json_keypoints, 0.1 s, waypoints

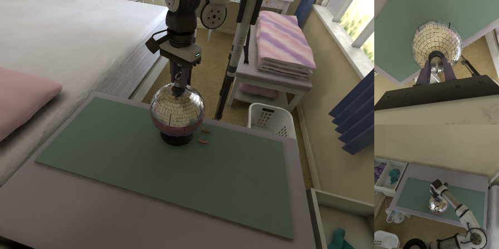R 629 -23 275, 0 0 -100, -39 -92 0, 29. Base. Camera 1069 97 604, -64 -12 -76, -26 96 7
{"arm": {"points": [629.0, -22.9, 394.7, 638.5, -0.7, 274.7, 619.6, -45.5, 274.8]}, "base": [0.0, 0.0, 0.000]}

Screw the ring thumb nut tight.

{"arm": {"points": [629.2, -23.6, 395.1, 641.5, 6.0, 275.1, 617.0, -53.8, 275.2]}, "base": [0.0, -0.4, 0.000]}
